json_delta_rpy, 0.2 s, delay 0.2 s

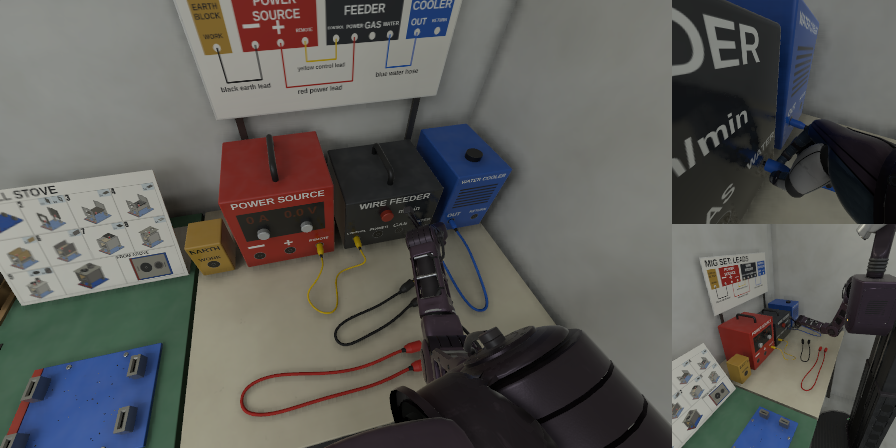R 454 -501 55, 56 -11 -82, -18 -98 1, 3, tips 12 29 104, 13 50 106, 6 38 53, -9 36 47, -19 35 42. Base. Head -27 50. Camera 117 -39 699, 57 -29 -77, -45 -89 0

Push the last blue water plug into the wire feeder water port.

{"arm": {"position": {"x": 0.7, "y": -0.2, "z": -0.1}, "grip": 0.00}}
